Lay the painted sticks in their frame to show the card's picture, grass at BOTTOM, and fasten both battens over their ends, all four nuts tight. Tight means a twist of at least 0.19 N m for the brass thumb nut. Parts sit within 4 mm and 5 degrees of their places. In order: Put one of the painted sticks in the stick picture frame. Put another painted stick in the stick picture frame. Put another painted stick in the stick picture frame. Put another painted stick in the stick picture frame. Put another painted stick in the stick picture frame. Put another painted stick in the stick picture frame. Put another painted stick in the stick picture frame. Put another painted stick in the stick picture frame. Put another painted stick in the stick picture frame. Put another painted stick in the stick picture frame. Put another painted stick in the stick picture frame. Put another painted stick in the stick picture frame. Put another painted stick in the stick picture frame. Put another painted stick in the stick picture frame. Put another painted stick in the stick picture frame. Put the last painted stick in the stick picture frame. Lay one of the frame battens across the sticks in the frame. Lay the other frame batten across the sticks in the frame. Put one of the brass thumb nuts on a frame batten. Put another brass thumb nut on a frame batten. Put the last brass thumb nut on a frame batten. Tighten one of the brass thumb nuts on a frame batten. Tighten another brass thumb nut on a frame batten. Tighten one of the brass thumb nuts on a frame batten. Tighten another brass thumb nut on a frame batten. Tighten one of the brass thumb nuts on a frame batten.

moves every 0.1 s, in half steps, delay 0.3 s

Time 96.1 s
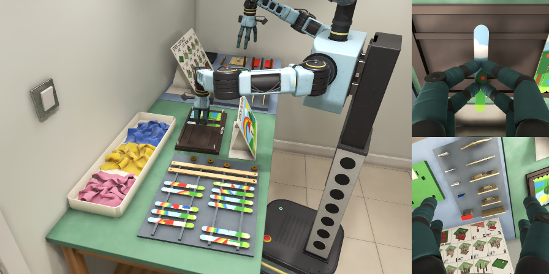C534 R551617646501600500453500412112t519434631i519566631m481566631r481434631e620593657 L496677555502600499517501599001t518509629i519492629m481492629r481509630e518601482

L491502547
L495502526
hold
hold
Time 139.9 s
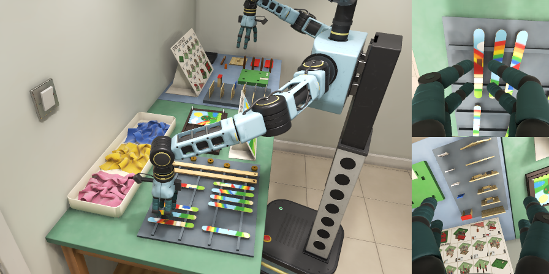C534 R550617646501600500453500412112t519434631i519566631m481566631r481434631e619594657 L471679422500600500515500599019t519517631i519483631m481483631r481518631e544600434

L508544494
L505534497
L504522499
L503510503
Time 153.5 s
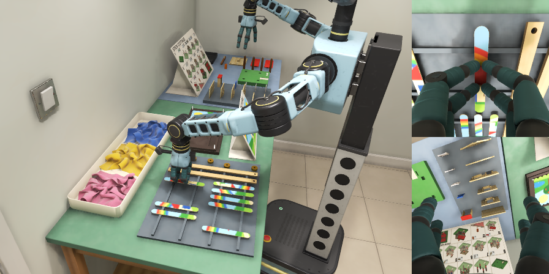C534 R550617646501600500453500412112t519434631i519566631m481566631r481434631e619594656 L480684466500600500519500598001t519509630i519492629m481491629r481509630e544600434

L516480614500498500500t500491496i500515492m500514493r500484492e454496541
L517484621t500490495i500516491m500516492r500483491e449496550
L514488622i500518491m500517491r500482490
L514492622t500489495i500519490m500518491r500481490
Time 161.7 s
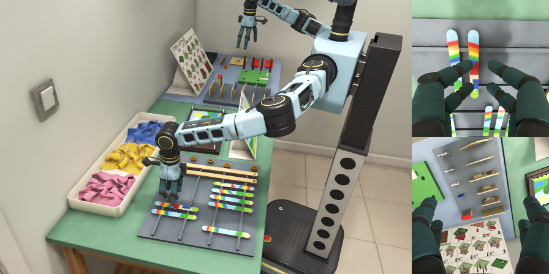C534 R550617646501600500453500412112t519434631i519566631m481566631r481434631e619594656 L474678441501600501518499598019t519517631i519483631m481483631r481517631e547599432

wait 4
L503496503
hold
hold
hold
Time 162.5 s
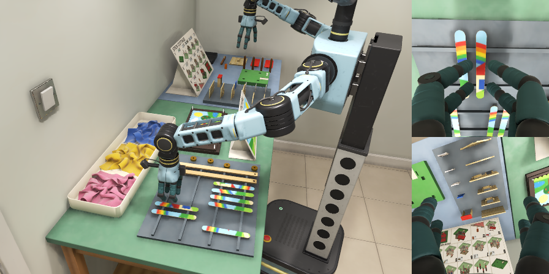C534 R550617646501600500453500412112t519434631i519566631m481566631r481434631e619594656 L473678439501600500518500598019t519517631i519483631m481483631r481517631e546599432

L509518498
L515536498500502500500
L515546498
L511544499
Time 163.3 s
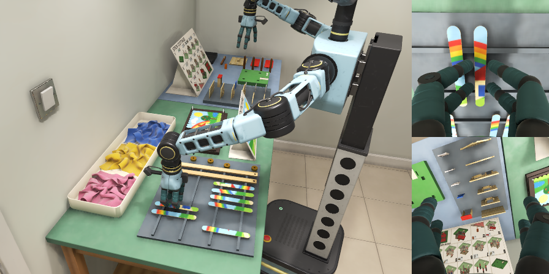C534 R550617646501600500453500412112t519434631i519566631m481566631r481434631e619594656 L475687439501600500519500598019t519517631i519483631m481483631r481517631e546600432

hold
hold
hold
Lt500495500i500505500m500504500r500495500
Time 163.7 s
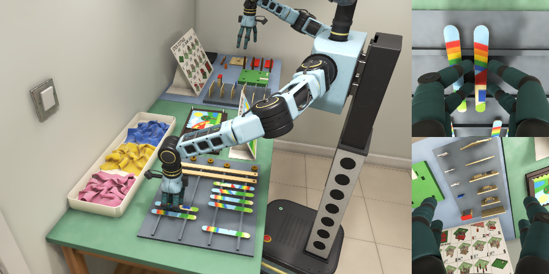C534 R550617646501600500453500412112t519434631i519566631m481566631r481434631e619594656 L475689439501600500519500598019t519517631i519483631m481483631r481517631e545601433

hold
Lm500504500r500495500
Lt500495500m500504500r500495500
Lt500499500i500501500m500501500r500499500
Lt500495498i500509496m500508497r500491496
L502496501
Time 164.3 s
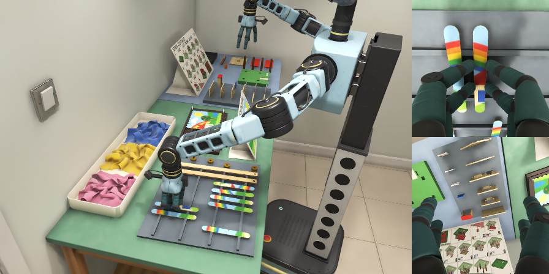C534 R550617646501600500453500412112t519434631i519566631m481566631r481434631e619594656 L475689439501600500519500598011t519513631i519486631m481486631r481513631e545601433

L504490499t500495498i500510497m500509497r500491496
L504482501t500496499m500506498r500493498
L505474505t500496498i500507497m500507497r500492497
L506468516t500495498i500509496m500508496r500491496
L506464533t500494498i500510496m500510496r500490496
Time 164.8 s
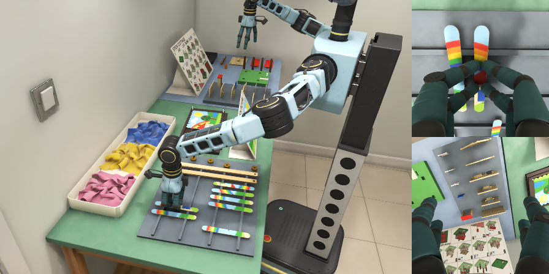C534 R550617646501600500453500412112t519434631i519566631m481566631r481434631e619594657 L475688438501600500519500598002t519509630i519491629m481491629r481508629e545601433

L506464554t500493497i500511495m500511495r500488495
L510468571i500512495m500512495r500487494
L513474589t500492496i500514494m500513494r500486493
L517480604t500491496i500515493m500514493r500485492
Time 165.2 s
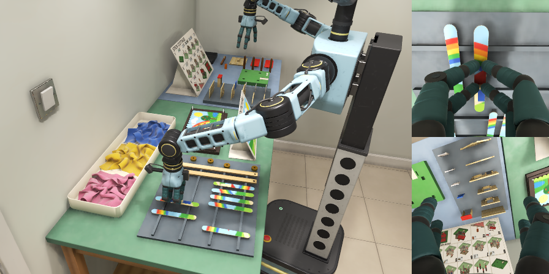C534 R550617646501600500453500412112t519434631i519566631m481566631r481434631e619594656 L476683441501600500519500598001t519509630i519491630m481491630r481508630e547600431

L521484613500498500500
L519486619t500492496i500514493r500486493
L519490621m500513494e464502527
L520492624t500493497i500513494m500512494r500487494e458502534
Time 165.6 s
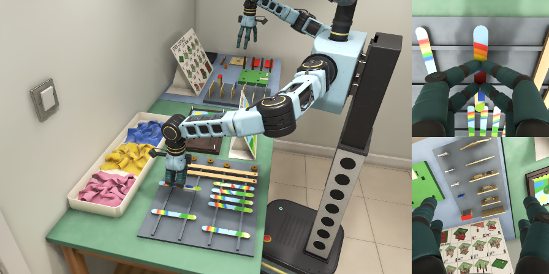C534 R550617646501600500453500412112t519434631i519566631m481566631r481434631e619594656 L477679456501600499519500598001t519508630i519491630m481491630r481508630e547599432

L521494622e456500540
L521496622
L519498621
L520498624
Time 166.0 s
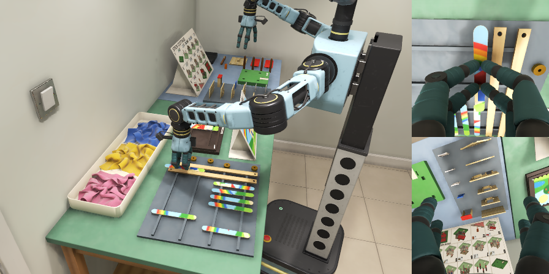C534 R550617646501600500453500412112t519434631i519566631m481566631r481434631e619593657 L480677475500600499518501598001t519508630i519491630m481491630r481508630e541600436

L520500624
L519502621502498501500
L517502621
L516502623e455504589
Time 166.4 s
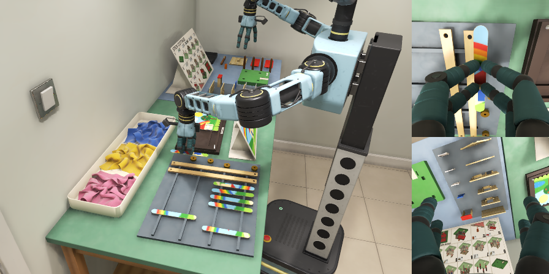C534 R550617646501600500453500412112t519434631i519566631m481566631r481434631e619593657 L483677500501600499518501598001t519508630i519491630m481491630r481508630e533601445

L517502619e460504593
L515502612
L514502599
L514504587
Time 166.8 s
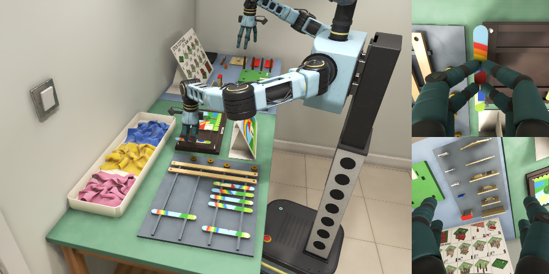C534 R550617646501600500453500412112t519434631i519566631m481566631r481434631e619594657 L486677523501600499517501599001t519508630i519491630m481491630r481508630e524603459

L512502572500498500500
L509502556
L508500539
hold
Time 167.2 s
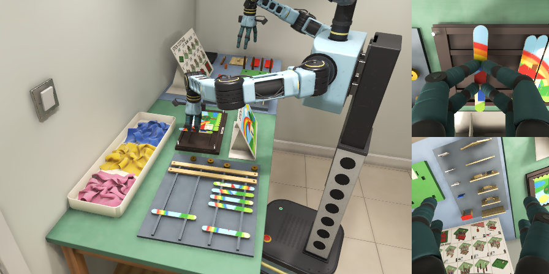C534 R551617646501600500453500412112t519434631i519566631m481566631r481434631e620594657 L488678542501600499517501599001t519508630i519491630m481491630r481508630e519604474

hold
hold
L501498498502500501500
hold
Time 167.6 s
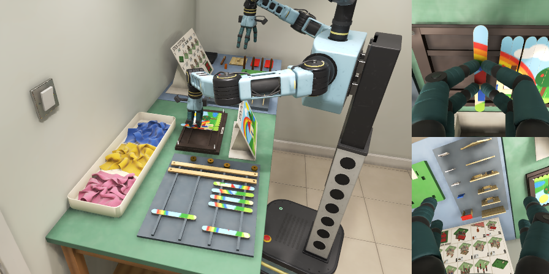C534 R551617646501600500453500412112t519434631i519566631m481566631r481434631e620594657 L489678550501600499516501599001t519508630i519491630m481491630r481508630e518605482

L505504504505500505500
L513510514511500513500
L519516515518500519500
L522520512519498520500
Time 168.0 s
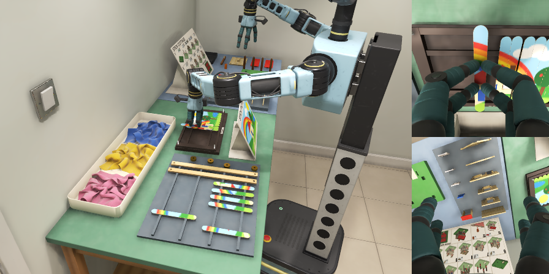C534 R551617646501600500453500412112t519434631i519566631m481566631r481434631e620594657 L489678550501600500516500599001t519508630i519491630m481491630r481508630e518605481

L520522503517498515500
L515518500510498509500
L513512499505500504500
L511506497
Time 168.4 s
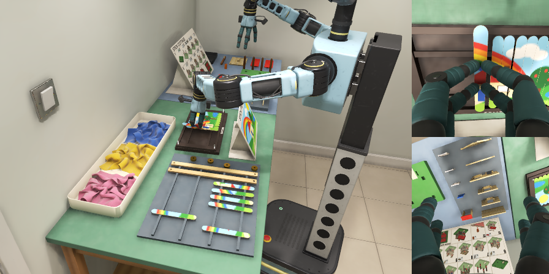C534 R551617646501600500453500412112t519434631i519566631m481566631r481434631e620594657 L491681553491599508516494598001t519508630i519491630m481491630r481508630e519606478

L511502497
L511500497502500499500
L509502496505500495500
L505506497509502490500
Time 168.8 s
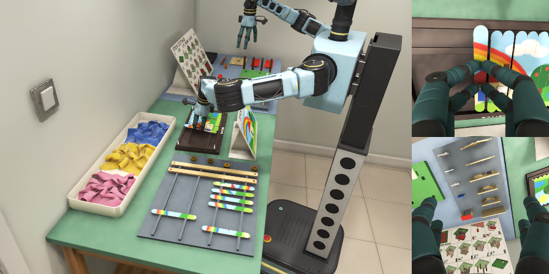C534 R551617646501600500453500412112t519434631i519566631m481566631r481434631e620594657 L494684553487598512516490598001t519509630i519491630m481491630r481508630e519607475

L503506497509502488500t500494498i500510495m500510496r500489495
L503504497t500499499i500504498m500503498r500496498
Lt500505501i500496500m500496501r500504500
Lt500507501i500494501m500494501r500507501
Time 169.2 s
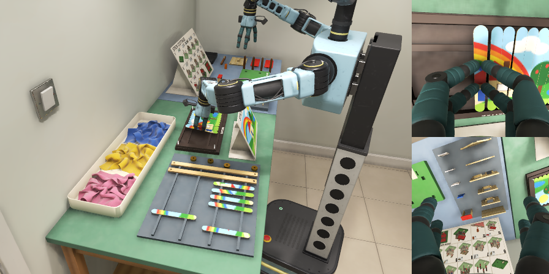C534 R550617646501600500453500412112t519434631i519566631m481566631r481434631e620594657 L495684553489598515516487598001t519509630i519491630m481491630r481508630e520607473

Li500492502m500493502r500507501
Li500495501r500505501
L498502499506502493500
L496508499513504483500m500499500
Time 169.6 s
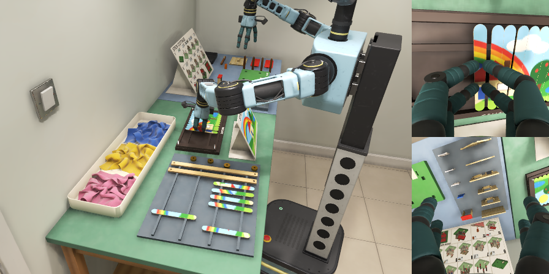C534 R551617646501600500453500412112t519434631i519566631m481566631r481434631e620594657 L495685553493598518516483597006t519512630i519489630m481489630r481511630e520608472

L494508498516504479500
L497506503512502485500
L500502506508502492500
L504500509
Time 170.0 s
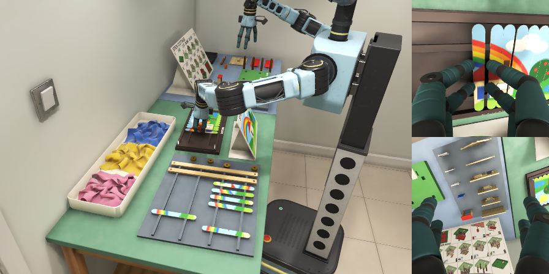C534 R551617646501600500453500412112t519434631i519566631m481566631r481434631e620594657 L495686553497598521516480597015t519515631i519485631m481485631r481515631e520609472

hold
hold
L502494501
L501488498
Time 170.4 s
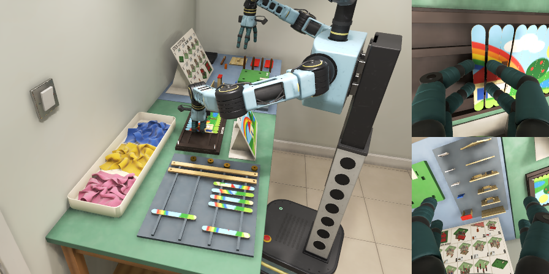C534 R551617646501600500453500412112t519434631i519566631m481566631r481434631e620594657 L494687554505596527516473595015t519515631i519485631m481485631r481515631e521610471

L501482496
L503478490
L508472479498496499500
L514468464498490499500
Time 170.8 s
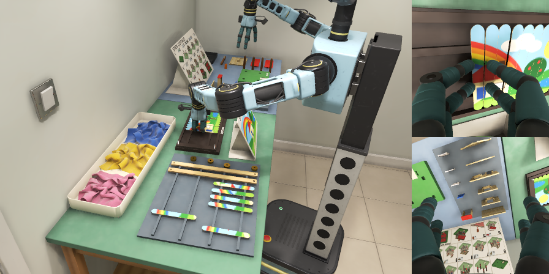C534 R551617646501600500453500412112t519434631i519566631m481566631r481434631e620594657 L494686555505596527516472595015t519515631i519485631m481485631r481515631e521610472

L524470442498474499500
L532478420496450499500
L535486402494426498500t500502500i500498500m500498500r500502500
L531490392490408497500
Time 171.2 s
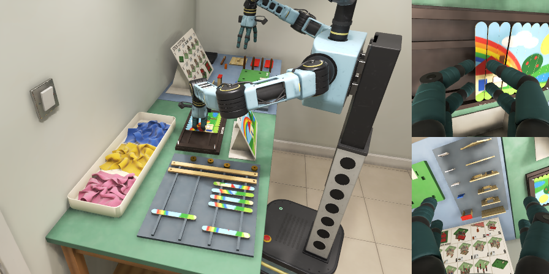C534 R551617646501600500453500412112t519434631i519566631m481566631r481434631e620594657 L495681551504596527513473595015t519515631i519485631m481485631r481515631e521608468

L529494388491396495500r500502500
L525494385491392494500
L521496384492390492500
L519496385492390492500
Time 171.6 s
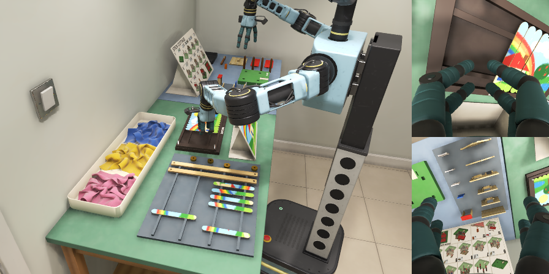C534 R551617646501600500453500412112t519434631i519566631m481566631r481434631e620594657 L500678535494597524475476594017t519517631i519483631m481484631r481516631e528605452

L520500387492390490500
L524500388495390488500
L531502388497388489500
L538502390497388489500
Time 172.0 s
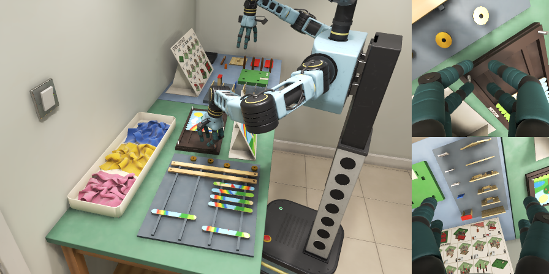C534 R551617646501600500453500412112t519434631i519566631m481566631r481434631e619594657 L504677514486598512420481557019t519517631i519483631m481483631r481517631e539602439

Re498500501 L548502393499390487500e574482456
L556502395501390488500e584480457
L563502399505390491500e596482460
L568502402505388491500e603480466
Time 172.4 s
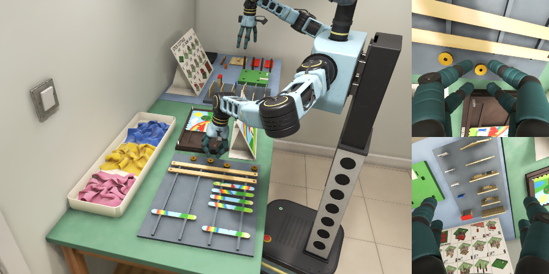C534 R550617646501600500453500412112t519434631i519566631m481566631r481434631e619594656 L509677493488599501401488492019t519517631i519483631m481483631r481517631e550598429

L567502413506392491500
L559502427506398491500
L548502445505416495500
L535502462505440497500
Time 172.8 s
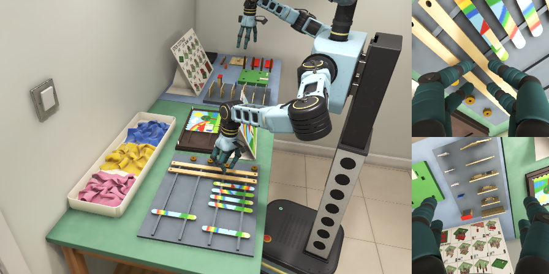C534 R550617646501600500453500412112t519434631i519566631m481566631r481434631e619593656 L521678475494600498428494431019t519517631i519483631m481483631r481517631e568595422

L523502477502464499500
L512500487
hold
hold
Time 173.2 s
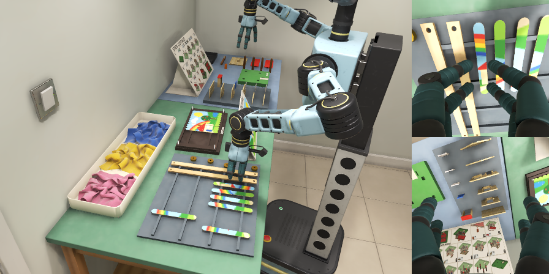C534 R551617646501600500453500412112t519434631i519566631m481566631r481434631e619593656 L530678464498600500475500403019t519517631i519483631m481483631r481517631e583591419

L502500501
hold
L501510504
L498530508500502500500e475512499
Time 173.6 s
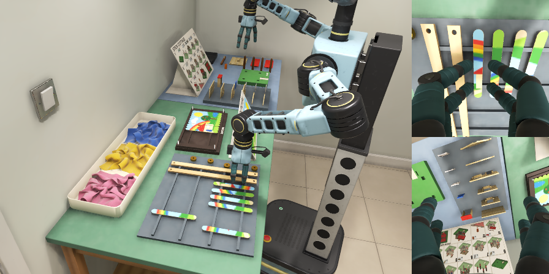C534 R550617646501600500453500412112t519434631i519566631m481566631r481434631e619593656 L531678463499600500482500402019t519517631i519483631m481483631r481517631e585590419

L495544509e465514501
L496548507e465512501
L499542504e470510502
L502530501
